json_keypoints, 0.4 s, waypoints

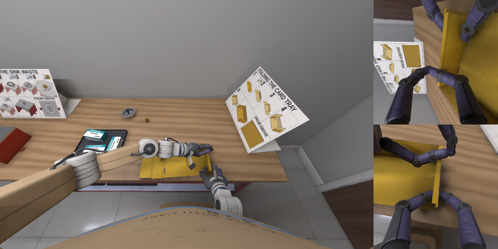R 310 -109 23, 76 8 -64, 13 -99 3, 4, tips 0 -12 144, 0 8 144. L 381 -109 62, 21 -83 -51, -12 50 -86, 0, tips 0 -6 138, 0 -15 148. Base. Head 0 52. Camera 85 1 649, 62 0 -78, 0 -100 0
{"right": {"points": [218.9, -118.4, 100.1, 308.7, -96.9, 22.5, 311.9, -120.7, 23.4], "thumb": [0.0, -12.2, 143.7], "index": [0.0, 8.4, 143.8]}, "left": {"points": [355.0, -9.0, 123.4, 379.4, -103.9, 53.4, 381.9, -113.8, 70.5], "thumb": [0.0, -5.6, 137.8], "index": [0.0, -15.0, 147.6]}, "base": [0.0, 0.0, 0.000], "head": [-0.001, 0.901]}

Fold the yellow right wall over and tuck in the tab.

{"right": {"points": [219.5, -117.5, 100.1, 309.6, -97.6, 22.8, 312.3, -117.5, 23.4], "thumb": [0.0, -1.2, 138.9], "index": [0.0, -8.3, 136.4]}, "left": {"points": [353.9, -6.5, 111.6, 375.7, -91.8, 25.9, 382.8, -118.9, 71.1], "thumb": [0.0, 40.0, 151.1], "index": [0.0, -11.0, 146.4]}}
